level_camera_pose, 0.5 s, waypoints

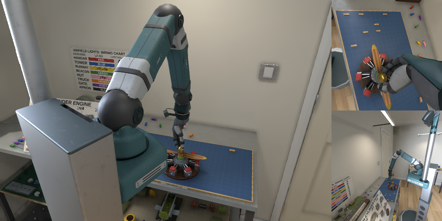R 64 664 912, 16 80 -58, -21 60 77, 32, tips 16 23 124, 24 71 125, 7 70 125. Base. Camera 794, 0 47 89, 100 1 0
R516666478516580442479560577032t500500500i500500500m500500500 B500500500

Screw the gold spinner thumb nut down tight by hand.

R516667478506580440492560579019t500509498i500496499m500494500
